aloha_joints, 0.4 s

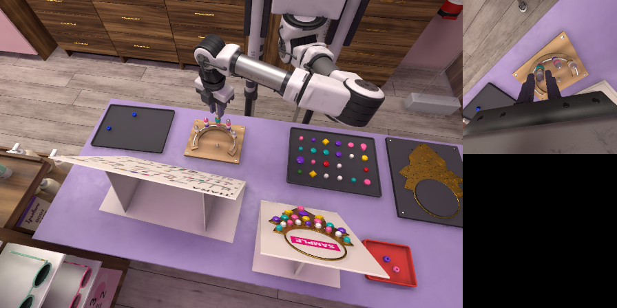R joints -27 105 73 131 68 93 98, 488 -227 105, 0 0 -100, 43 90 0, 22. Torso joints 597. Base. Camera 975 -77 714, -48 -10 -87, -19 98 -1
[-0.466, 1.826, 1.271, 2.294, 1.183, 1.621, 1.712, 0.20, 0.597, 0.000, 0.000, 0.000]

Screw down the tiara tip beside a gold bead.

[-0.494, 1.912, 1.296, 2.292, 1.135, 1.546, 0.855, 0.20, 0.596, 0.000, 0.000, 0.000]
